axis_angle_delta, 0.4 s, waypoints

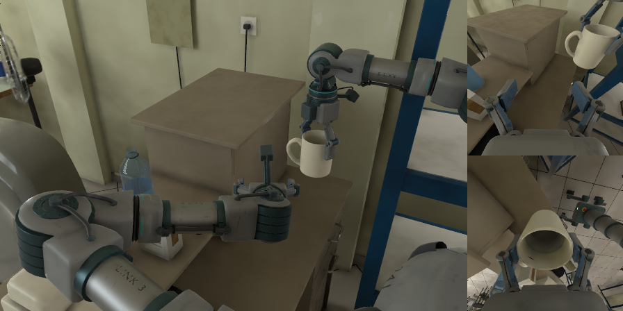R 578 -105 431, 0 -1 -100, -97 -23 0, 78. L 499 59 414, 88 -32 -35, -34 -94 0, 96. Base. Camera -142 321 901, 82 -24 -51, -29 -96 -1

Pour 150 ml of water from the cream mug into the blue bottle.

right position: -1.2 0.7 8.4; rotation: 0.39 -0.37 -0.85 0.7; gripper: 6.8
left position: 0.0 0.0 0.0
